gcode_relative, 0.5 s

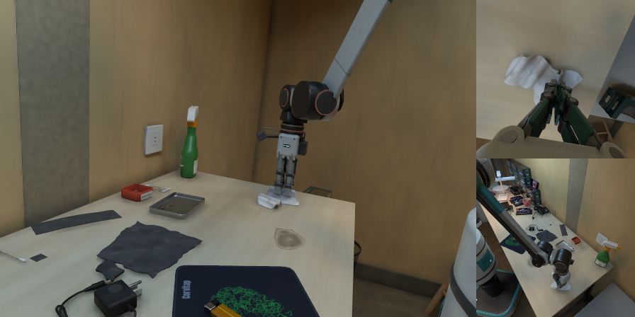R 682 -82 32, 0 0 -100, 71 -71 0, 4. Camera -51 430 296, 88 -43 -21, -42 -90 10

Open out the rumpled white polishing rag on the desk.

G91 G1 X-0.3 Y-0.3 Z-0.4 A0.0 B0.0 C0.0 S23.0
